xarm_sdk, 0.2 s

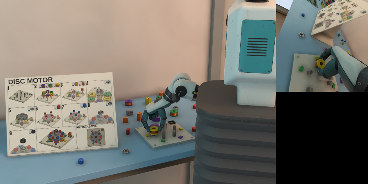R 331 -250 43, 0 0 -100, 100 8 0, 29, tips 15 26 124, 23 70 125, 6 70 125, -10 43 56, -22 42 51. Base. Camera 81 1289 781, 19 -92 -35, -98 -20 -1
arm.set_servo_cartesian([331.4, -250.2, 42.7, 179.8, 0.1, 94.7])
arm.set_gripper_position(258)
arm.move_thumb(14.8, 26.0, 123.7)
arm.move_index(23.4, 69.9, 125.3)
arm.move_middle(6.5, 70.4, 125.0)
arm.move_ring(-10.4, 42.8, 55.7)
arm.move_little(-21.9, 41.6, 51.0)
base.move(0.0, 0.0, 0.0)

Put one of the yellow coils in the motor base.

arm.set_servo_cartesian([331.5, -250.3, 37.7, 179.8, 0.0, 94.7])
arm.set_gripper_position(124)
arm.move_thumb(16.3, 40.7, 119.8)
arm.move_index(22.4, 63.4, 123.9)
arm.move_middle(5.8, 62.6, 122.3)
arm.move_ring(-10.1, 42.3, 55.8)
arm.move_little(-21.5, 41.5, 50.9)
base.move(0.1, -0.2, 0.0)
